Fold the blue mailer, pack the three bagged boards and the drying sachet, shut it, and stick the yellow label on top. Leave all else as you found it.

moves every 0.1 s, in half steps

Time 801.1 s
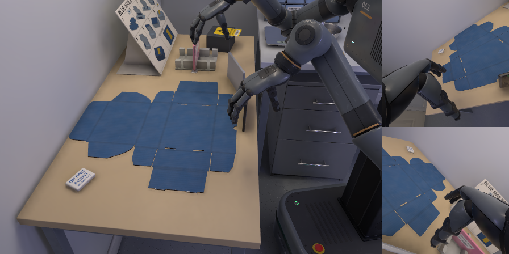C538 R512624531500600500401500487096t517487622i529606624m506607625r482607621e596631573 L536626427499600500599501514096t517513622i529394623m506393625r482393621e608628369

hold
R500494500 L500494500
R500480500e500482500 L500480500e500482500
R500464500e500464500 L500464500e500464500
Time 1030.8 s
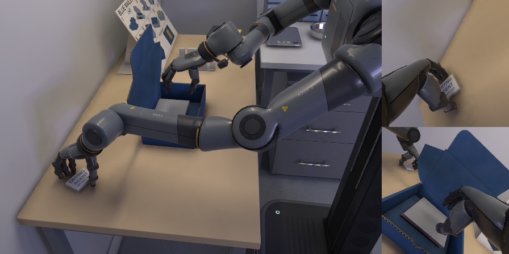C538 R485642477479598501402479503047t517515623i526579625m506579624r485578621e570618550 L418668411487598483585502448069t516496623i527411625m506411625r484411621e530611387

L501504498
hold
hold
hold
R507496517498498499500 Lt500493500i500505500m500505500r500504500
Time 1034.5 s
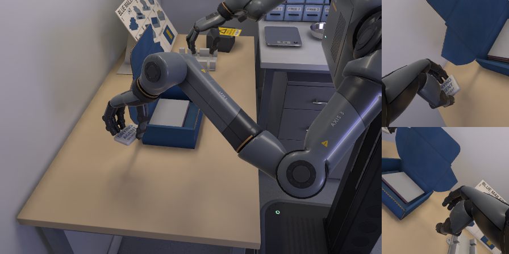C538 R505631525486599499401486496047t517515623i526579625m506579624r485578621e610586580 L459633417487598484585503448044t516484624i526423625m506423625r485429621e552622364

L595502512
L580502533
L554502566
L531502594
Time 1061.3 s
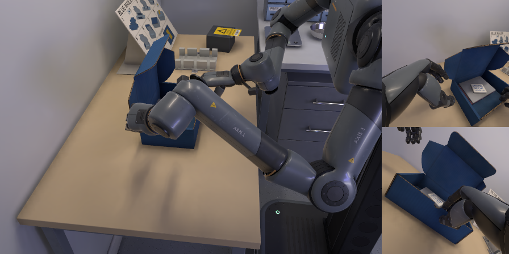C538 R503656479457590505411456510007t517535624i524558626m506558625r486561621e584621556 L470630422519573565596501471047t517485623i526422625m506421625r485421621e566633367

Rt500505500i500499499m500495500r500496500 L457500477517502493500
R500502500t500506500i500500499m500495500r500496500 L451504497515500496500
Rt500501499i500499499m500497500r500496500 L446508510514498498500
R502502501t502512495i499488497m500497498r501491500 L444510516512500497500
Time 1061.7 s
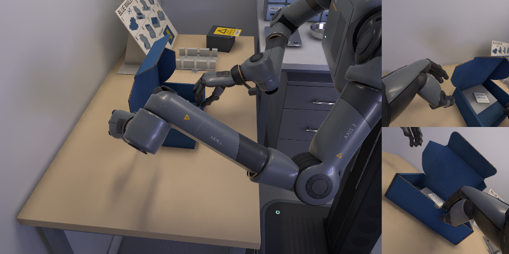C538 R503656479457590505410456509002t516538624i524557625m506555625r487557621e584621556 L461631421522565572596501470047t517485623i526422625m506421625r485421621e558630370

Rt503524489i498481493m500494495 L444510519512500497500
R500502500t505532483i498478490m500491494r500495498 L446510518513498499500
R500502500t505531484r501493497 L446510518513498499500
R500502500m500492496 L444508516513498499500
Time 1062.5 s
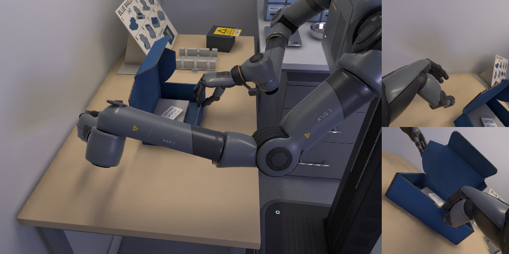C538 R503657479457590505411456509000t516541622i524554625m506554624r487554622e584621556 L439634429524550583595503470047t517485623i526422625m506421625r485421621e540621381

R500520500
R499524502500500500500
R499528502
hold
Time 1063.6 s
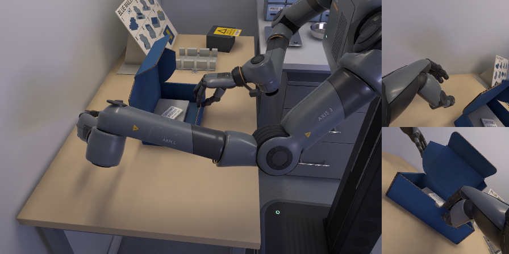C538 R503657479455589504411455509000t516542622i524555625m506555624r487555622e584622556 L439634429524550583596503471047t517485623i526422625m506421625r485421621e539620381

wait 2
L494502501
hold
L495504504
L500512514
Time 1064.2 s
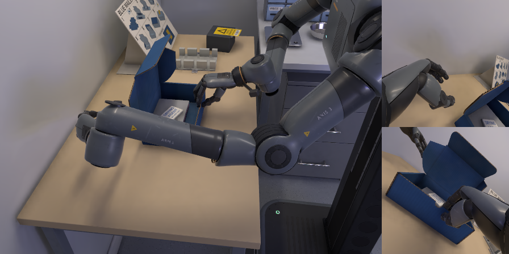C538 R503657479455589504411455509000t516542622i524555625m506555624r487555622e584622556 L438635429524550583596503471047t517485623i526422625m506421625r485421621e539620381

L502520528
L505530545
L510534554
L524530539
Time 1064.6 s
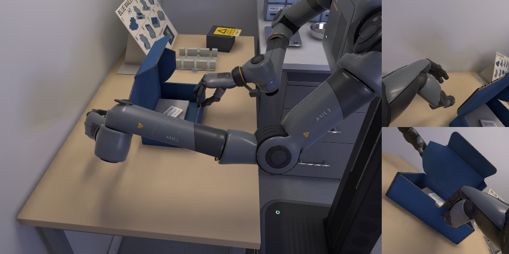C538 R503657479456589504411455509000t516542622i524555625m506555624r487555622e584622556 L441640439524550583596503471047t517485623i526422625m506421625r485421621e541623385

L536520518
L543512501501502498500
L546504494
L545498495
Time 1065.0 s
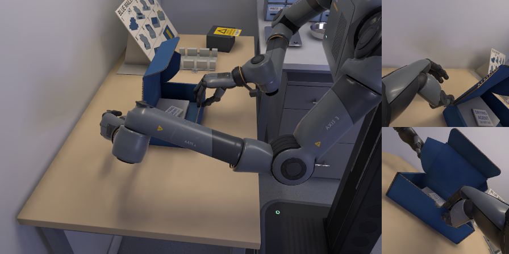C538 R504657478456590504411455509000t516542622i524555625m506555624r487555622e584622556 L451642439524550583595503470043t517481623i526422625m506421625r485421621e549630383

L543496499498500499500
L535494510498498499500t499506501
L525494520501494498500t499508501
L513494537501494498500t500509501
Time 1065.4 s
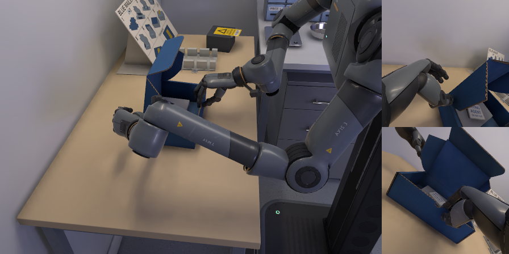C538 R504658478456589504411455509000t516542622i524555625m506555624r487555622e585622556 L458640441521550584596503474044t515482623i526422625m506421625r485421621e558635382

L501494547501494498500t501508501
L493496554500494500500t502507500
L490498555500494500500t503505500
L492498546t504502500
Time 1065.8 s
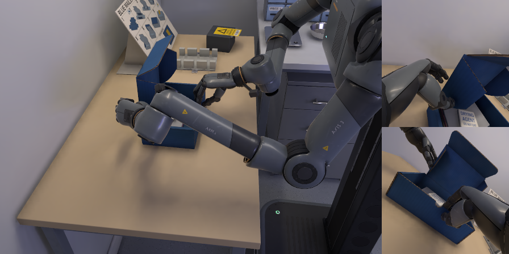C538 R503658478456590504411455509000t516543621i524556625m506555624r487555622e584622556 L458638452518550584597503477052t515490624i526422625m506421625r485421621e558636386

L493500534501496498500t504500500
Lt503498500
Lt503496500
Lt502496500
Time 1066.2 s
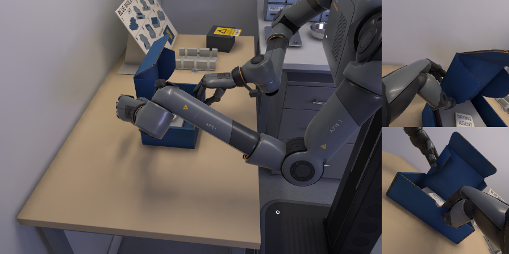C538 R504658478456590504411455509000t516543621i524556625m506555624r487555622e584622556 L458638454517550585598503478051t517489624i526422625m506421625r485421621e558636388

L495504504500500500500t502495500
Lt501495500
Lt501495500
Lt500499500i500503500m500503500r500503500
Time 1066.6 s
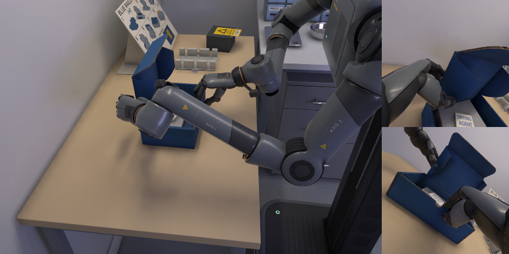C538 R504658478456590504411455509000t516543621i524556625m506555624r487555622e584622556 L458638455518550585598503478048t518486624i526422625m506421625r485422621e558636388

L495502504500498500500t499500500i500505500m500505500r500505500
R496524502 L497504505500496500500t499501500i500505500m500505500
L498504506500494500500i499506500m500505500r500505500
L499504509500494500500i499506500m500505500r500505500
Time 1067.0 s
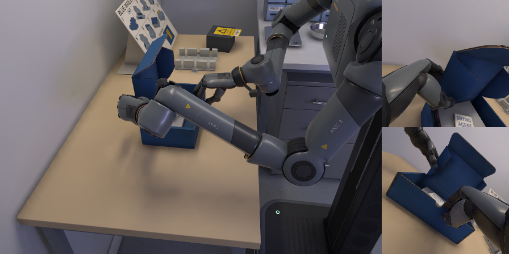C538 R504658478456590504411455509000t516543621i524556625m506555624r487555622e584622556 L458638455515550585598503481043t516488623i526429625m506428625r485428621e559637389

L497504510500492500500i499506500m500505500r500505500
L499504509501492498500i499506500m500505500r500505500
L497504508501492498500i499506500m500505500r500505500
L497504508500492500500i499506500m500505500r500505500e509504494
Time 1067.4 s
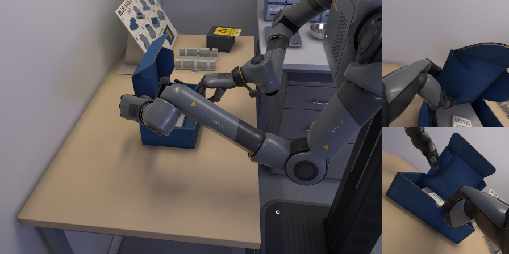C538 R504658478456590504411455509000t516543621i524556625m506555624r487555622e584622556 L458638457511550586599503486037t516488624i525436625m506433625r486433621e561638390

L497504508500490500500i499506500m500505500r500505500e508502489
L498504506498490499500i499506500m500505500r500505500e509502491
L498504506500492500500i499507500m500505500r500505500
L498504506500492500500i499507500m500505500r500505500
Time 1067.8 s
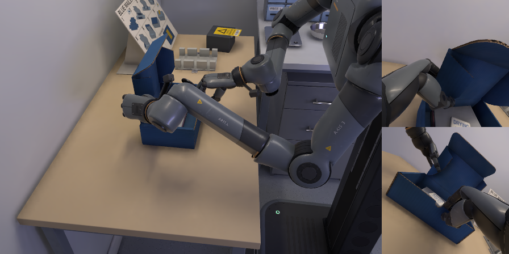C538 R504658478456590504411455509000t516543621i524556625m506555624r487555622e584622556 L458638458504550587600503493030t516488624i524443626m506440625r486440621e563639389

L498504506500492500500i500501499m500505500r500505500
L497504508501492498500i500500499m500506500r500505500
L497504508501494498500m500506500r500505500e506504502
L498504506500496500500t501488500i499506499m500501499r500501499e503502492
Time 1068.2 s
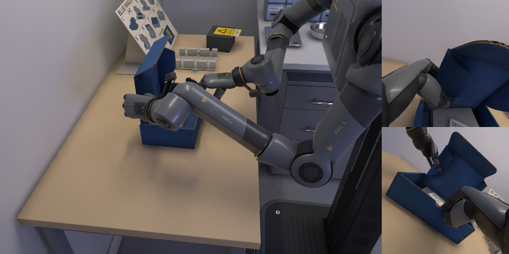C538 R504658478456590504411455509000t516543621i524556625m506555624r487555622e584622556 L458638459500549587600503498026t516488624i524444625m506446625r487445621e565640390

L500504503498496499500t502474496i499513496m500503497r500503499e504500488
L500504503500496500500t503464491i498519492m500506495r500505498e503500490
L498504503500496500500t503470490i499518491m500509495r500506497e503500495
L497502500t503475491i499518491m500510496r501508497
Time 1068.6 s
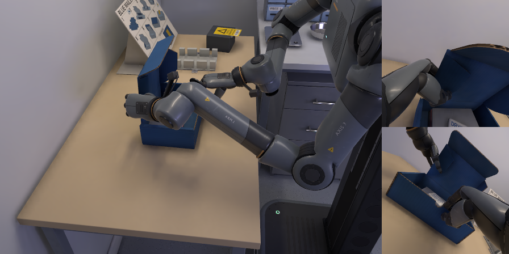C538 R503658478456590504411455509000t516543621i524555625m506555624r487555622e584622556 L459638459498550587600503501004t516471622i524451623m506448623r487446620e566640388

Li498521491m500510497r501507497
Lt503475491
Lm500509496r501507497
hold
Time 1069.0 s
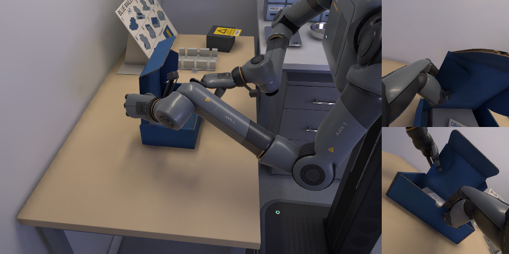C538 R503658478456590504411455509000t516543621i524556625m506555624r487555622e584622556 L459638459498549587600503501004t516473623i523454624m506450624r487447620e566640388

Lt503476492i499516492m500507496r500506497
Lt501490497i499507497m500503498r500502499
L497502500t500501500i500499500m500499500r500499500
L497502498500502497500r500499500
L496500495501504498500t500501500i500499501m500498500r500498500
L496500492500504500500t500502500i500499501m500498500r500498500
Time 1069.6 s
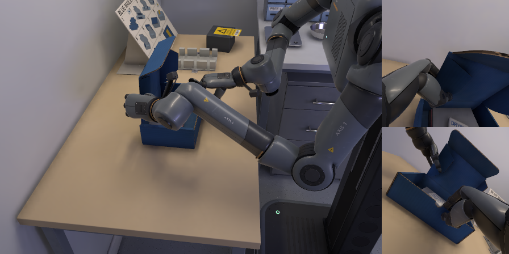C538 R504658478456590504411455509000t516543621i524556625m506556624r487555622e584622556 L459638459500549587600503499011t515476623i524450625m506447624r487445621e565640387

L495500489500504500500t500503500i500496500m500495500r500495500
L495500489498504499500t501507500i501485500m500484501r499487500
L494500491498504499500t502512500i503474497m500481499r498483500
L495500487500506500500t502518500i503471497m500481500r498482500
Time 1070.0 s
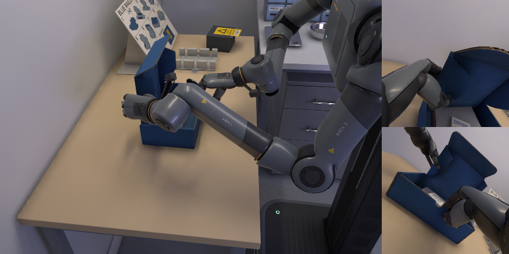C538 R503658478456590504411455509000t516543621i524556625m506556624r487555622e584622556 L459637456503550587600503495040t516486623i526430624m506430624r485430621e564639385

L492500480500508500500t502522499i502478499m500485500
L490500466497510500500t502523498i501484501m500482500r498483500
L489498453496510499500t502522497i501486502m500481500r498483500
L490496446494510498500t500512498i501485501m500481500r498480500
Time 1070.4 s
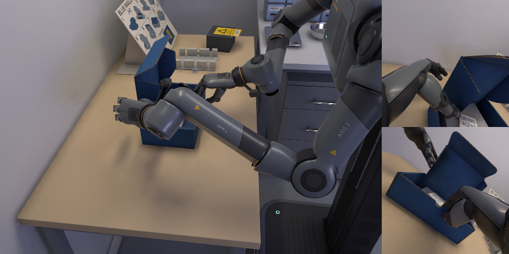C538 R503658478456590504411455509000t516543621i524556625m506556624r487555622e584622556 L458637448509552585599503488091t518514621i528406625m506408625r483409621e562636379

L491490444490512500500t499503500i501488500m500483500r499485500
L495478445482512502500t499497501m500488500
L498464444473510500500i501495499r499493500
L501450457467508501500
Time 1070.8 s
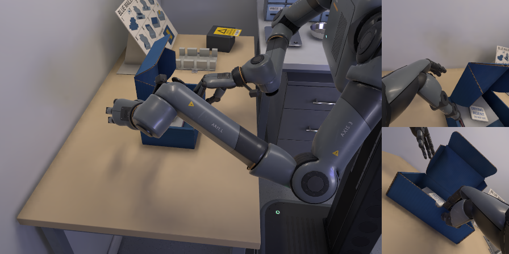C538 R503658478456590504411455509000t516543621i524556625m506555624r487555622e584622556 L458631436514565575598501480096t517513622i529395624m506393625r482395621e558631370

L503446468464504502500
L506440485463504503500
L507438497462502505500
L507436505462502505500
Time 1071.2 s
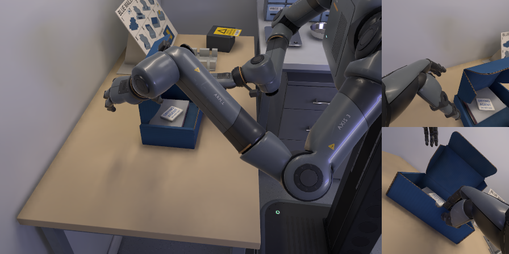C538 R503658478456590504411455509000t516543621i524556625m506556624r487555622e584622556 L461618432513583554598499479096t517513622i529394623m506393625r482393621e550622364

L507436510463502503500
L509438526464502502500
L511444547466502503500
L513448571467502501500
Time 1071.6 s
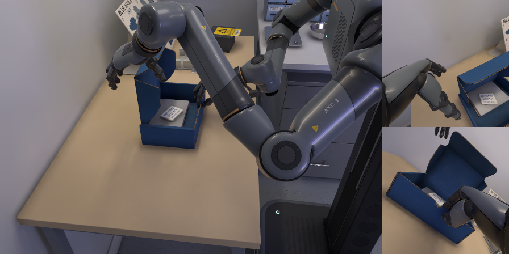C538 R503658478456589505411455509000t516543621i524556625m506556624r487555622e584622556 L464605438511595530598495479096t517513622i529394623m506393625r482393621e539610366

L515452589467502501500
L514454597470504501500
L513456598470504501500
L512468600474502499500
